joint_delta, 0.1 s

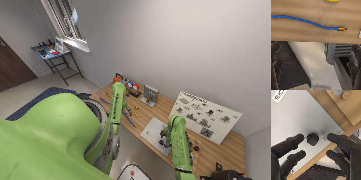R joints -31 -15 61 56 133 133 -63, 415 11 79, -7 0 -100, -70 -71 5, 41, tips 19 -29 147, 18 29 147, -18 28 147, -18 -29 147. L joints 34 -41 92 62 59 -147 115, 360 389 181, 0 0 -100, 0 -100 0, 126, tips 18 74 147, 18 -74 147, -18 -74 147, -18 74 147. Torso joints 776. Base. Camera 97 52 821, 57 44 -69, 61 -79 0

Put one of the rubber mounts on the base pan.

R501531508430523472327501t500500500i500500500m500500500r500500500 L500508479512500500500500 T505 B500500500
